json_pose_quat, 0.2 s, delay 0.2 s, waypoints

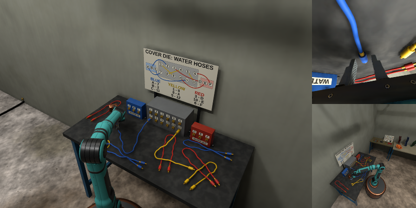R 638 149 26, 46 34 -82, -60 80 -1, 35. Base. Camera -718 -495 1220, 80 19 -57, 22 -97 0
{"arm": {"position": [0.638, 0.149, 0.026], "rotation": [0.285, -0.303, 0.905, 0.092], "gripper": 0.035}, "base": [0.000, 0.000, 0.000]}

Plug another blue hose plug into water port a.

{"arm": {"position": [0.637, 0.149, 0.018]}}
